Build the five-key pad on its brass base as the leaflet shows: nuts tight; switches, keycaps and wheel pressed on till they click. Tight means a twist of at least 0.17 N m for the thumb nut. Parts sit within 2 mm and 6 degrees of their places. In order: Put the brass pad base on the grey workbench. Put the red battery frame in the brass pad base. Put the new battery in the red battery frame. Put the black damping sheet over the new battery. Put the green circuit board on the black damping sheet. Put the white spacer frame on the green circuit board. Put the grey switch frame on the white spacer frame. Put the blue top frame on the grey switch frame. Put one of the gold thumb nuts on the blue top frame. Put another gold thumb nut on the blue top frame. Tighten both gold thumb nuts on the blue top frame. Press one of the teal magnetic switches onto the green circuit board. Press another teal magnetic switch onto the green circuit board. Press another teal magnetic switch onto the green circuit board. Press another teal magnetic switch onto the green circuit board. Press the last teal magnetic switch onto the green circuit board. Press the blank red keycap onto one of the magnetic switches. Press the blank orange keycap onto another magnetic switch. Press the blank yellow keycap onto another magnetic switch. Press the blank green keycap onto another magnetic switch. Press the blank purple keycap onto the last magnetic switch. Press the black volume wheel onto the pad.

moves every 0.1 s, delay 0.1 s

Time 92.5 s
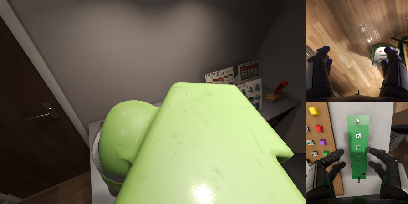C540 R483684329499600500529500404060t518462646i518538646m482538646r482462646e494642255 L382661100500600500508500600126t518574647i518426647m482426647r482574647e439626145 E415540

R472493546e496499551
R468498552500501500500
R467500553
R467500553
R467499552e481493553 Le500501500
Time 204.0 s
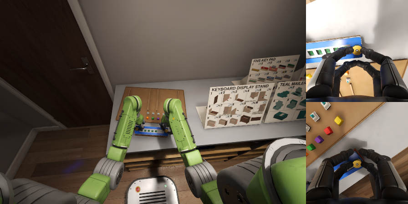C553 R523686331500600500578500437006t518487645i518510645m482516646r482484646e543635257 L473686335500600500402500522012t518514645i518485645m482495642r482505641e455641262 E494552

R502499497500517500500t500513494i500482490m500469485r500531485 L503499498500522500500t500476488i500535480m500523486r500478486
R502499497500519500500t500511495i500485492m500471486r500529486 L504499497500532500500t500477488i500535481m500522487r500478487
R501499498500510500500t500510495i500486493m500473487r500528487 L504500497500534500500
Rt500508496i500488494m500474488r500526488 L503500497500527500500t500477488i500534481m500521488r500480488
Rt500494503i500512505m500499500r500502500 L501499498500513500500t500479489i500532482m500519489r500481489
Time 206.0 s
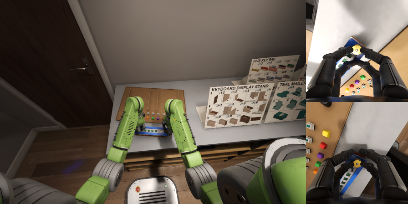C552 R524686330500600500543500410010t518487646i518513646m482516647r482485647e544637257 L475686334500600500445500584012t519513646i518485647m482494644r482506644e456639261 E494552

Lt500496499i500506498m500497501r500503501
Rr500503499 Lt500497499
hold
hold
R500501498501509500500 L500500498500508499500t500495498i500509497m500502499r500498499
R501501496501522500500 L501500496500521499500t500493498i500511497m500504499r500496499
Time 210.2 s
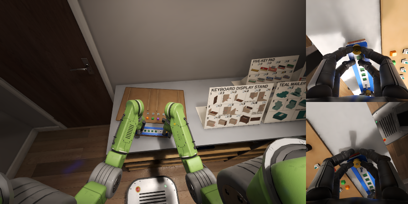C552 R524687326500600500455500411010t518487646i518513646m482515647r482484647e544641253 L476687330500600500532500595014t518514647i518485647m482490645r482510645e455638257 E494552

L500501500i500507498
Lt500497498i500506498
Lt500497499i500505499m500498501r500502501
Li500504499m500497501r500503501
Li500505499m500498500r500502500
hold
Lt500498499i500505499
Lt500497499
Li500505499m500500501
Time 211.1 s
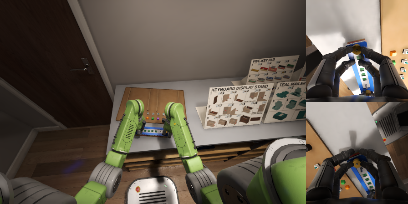C552 R524687326500600501455500411010t518487646i518513646m482515647r482484647e545641253 L476687330500600500532500595015t518515647i518484647m482488645r482511646e455638257 E494552

Rr500504499 Lt500494498i500509497m500503499r500497499
Rm500498499 Lt500492498i500512496m500506498r500494498
Lt500493498i500511497
Lt500495498i500509497m500502499r500498499
Rm500497500 Lt500496499i500507498m500499501r500501501
Rm500497500 Lm500498501r500502501
L499501499500501499500t500497499i500506498m500498501r500503501
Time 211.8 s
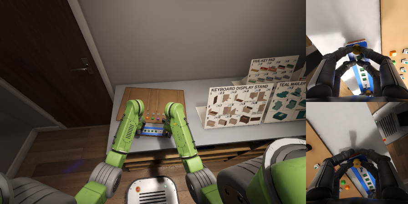C552 R524687326500600500455500411010t518487646i518513646m482516647r482484647e544641253 L476687330500600500532500595013t518514647i518485647m482492645r482508645e455638257 E494552

R499500499500506500500 L499501498500507499500t500497499i500505499m500498501
R498500497500516500500 L498501497500515500500t500496499m500498501r500502501
R498501497500515500500 L498501497500515500500t500496499m500498501r500502501
R498501499500507499500 Lm500499500r500501500
Lm500499500
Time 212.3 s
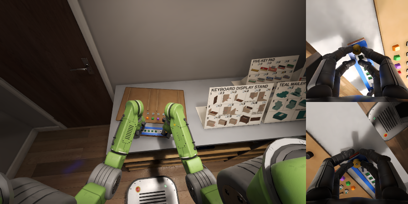C552 R523687325500600501441500419010t518487646i518513646m482516647r482484647e545642253 L476687329500600500548500588014t518514647i518484647m482490646r482511646e454637256 E494552

R499500500
Lt500497499m500499500r500501501
hold
Lt500496499r500500501
Lt500495498i500507498m500502499r500498499
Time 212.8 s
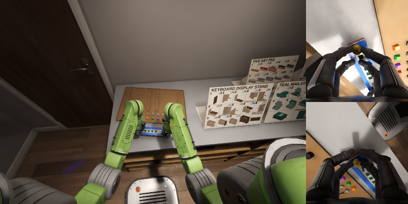C552 R523687325500600501440501420010t518487646i518513646m482515647r482484647e544642253 L476687329500600500548500588014t519515647i518485647m482489646r482512646e454637256 E494552

Lt500496499i500506498
Lt500495499m500501500
Lt500495499i500507498m500501500r500498500
Lt500494498i500509497m500502499r500497499
Lt500495498i500507498m500501500r500499500
Lt500497498i500505498r500501500
Lt500497499i500505499m500499501
Lt500497499i500505499m500498501r500502501
Lt500495498i500508498m500501499r500499499
Lt500493498i500510497m500504499r500497499
Li500509498m500503499
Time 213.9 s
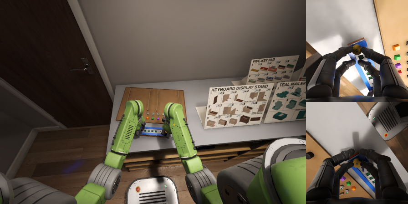C552 R523687325500600501440501420010t518487646i518513646m482515647r482484647e544642253 L476687329500600500548500588013t519514647i518485647m482490646r482510646e454637256 E494552

Lt500493498i500510497m500503499r500497499
Rt500495500i500505500m500502499r500499499 Lt500496499i500507498m500500499r500499500
Rt500489500i500510500m500508499r500492499 Lt500499499i500502499m500497500r500502500
Rm500507500r500492499 Lt500501500i500499500m500495501r500505501
Rr500494500 Lt500504500i500497500m500493502r500507501
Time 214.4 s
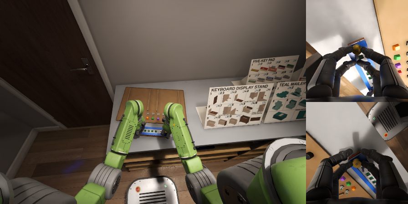C552 R523687325500600500440500420023t518480646i518519646m482519646r482480646e544642253 L476687329500600500548500588015t519515647i518484647m482492644r482508645e454637256 E494552

Rr500498500 L499502499500501500500t500505500i500496499m500491501r500509501
R500499499 Lt500507499i500494499m500489501r500512501
Ri500501500m500501500 Lt500505500m500491501
L500500500
Lt500502501m500496501
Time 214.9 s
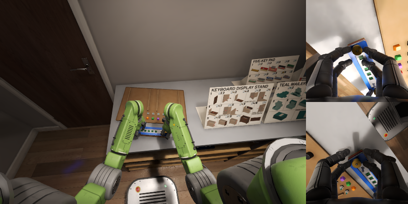C553 R523687325500600500440501420031t518476646i518523646m482523647r482476646e545642253 L476687329500600500548500588029t519522646i518478646m482479646r482521646e454637256 E494552

Lm500498500
Lr500501500
hold
R500500499500498500500 L500500499500497500500
R501500500500491500500 L501500500500491500500
R502499502500481500500 L501500502500480500500
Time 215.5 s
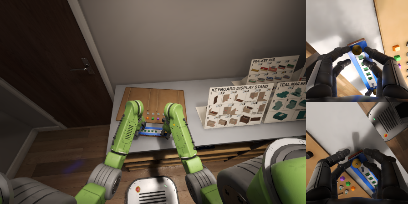C553 R524687325500600500443500418031t518476646i518524646m482523647r482476646e545642253 L476687329500600500545500589032t519524647i518476646m482477647r482523646e454637256 E494552

R502499504500468500500 L501501505500465500500
R501499506500458500500 L501501507500453500500
R501500506500453500500 L499501508500448500500
R500500507500452500500 L498501507500447499500
R498500506500453500500 L496501506500447500500
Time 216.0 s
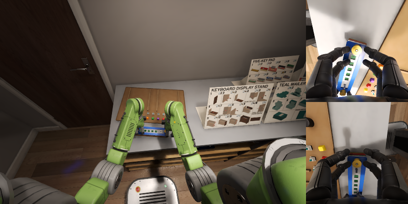C552 R524687328500600500509500400031t518476646i518524646m482523647r482476646e544639255 L476687333500600500471500596032t518524647i518476646m482476646r482523646e455639260 E494552

R497499506501453500500 L495500505500448500500
R496499505501453500500 L494500504500448500500
R496499504500459500500 L493500504501447500500i500500501
R498500503500476500500 L493500506501447500500
L493501503500447500500
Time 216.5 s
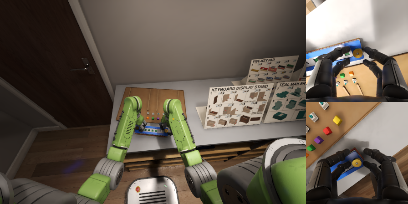C552 R523687331500600500579500438031t518476646i518524646m482523647r482476646e544636258 L473687336500600500404501529032t519524647i518476646m482475646r482524646e455642263 E494552

L492501500500447501500
L492500497500454501500
L496498497501474500500
L499499498501492500500
L500499499500499500500
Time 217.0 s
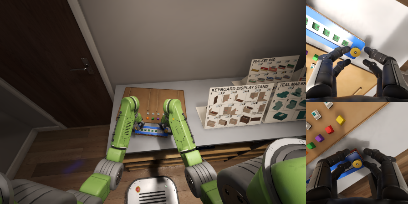C553 R523687331500600500580500440031t518476646i518524646m482523647r482476646e543635257 L470687335500600500409500457032t519524647i518476647m482476646r482523646e454644262 E494552

hold
hold
hold
hold
R500498498 L500498499
